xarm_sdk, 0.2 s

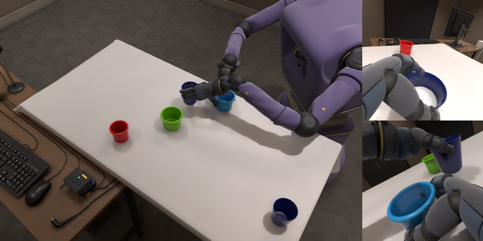R 609 152 37, -16 89 -43, 98 18 -1, 65, tips 16 1 106, 26 82 106, 7 82 106. L 753 132 105, 37 -70 -61, -89 -46 -1, 65, tips 15 -2 106, 26 -82 106, 7 -82 106. Camera 935 1015 967, -10 -64 -76, -99 16 0
right.set_servo_cartesian([609.5, 151.6, 37.3, -179.2, -64.7, 99.6])
right.set_gripper_position(672)
right.move_thumb(16.5, 1.1, 105.7)
right.move_index(26.3, 82.0, 106.5)
right.move_middle(7.2, 82.0, 106.5)
left.set_servo_cartesian([753.0, 132.1, 104.6, -179.2, -52.2, -63.2])
left.set_gripper_position(665)
left.move_thumb(15.4, -1.6, 105.5)
left.move_index(26.3, -81.8, 106.5)
left.move_middle(7.2, -81.8, 106.5)

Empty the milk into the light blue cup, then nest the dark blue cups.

right.set_servo_cartesian([609.5, 151.7, 37.2, -179.3, -64.6, 99.7])
right.set_gripper_position(519)
right.move_thumb(17.7, 24.0, 104.5)
right.move_index(26.3, 64.1, 105.4)
right.move_middle(7.2, 72.1, 106.4)
left.set_servo_cartesian([730.4, 149.4, 121.0, -177.1, -51.2, -70.8])
left.set_gripper_position(515)
left.move_thumb(17.7, -25.2, 104.6)
left.move_index(26.3, -63.4, 105.4)
left.move_middle(7.2, -71.9, 106.4)
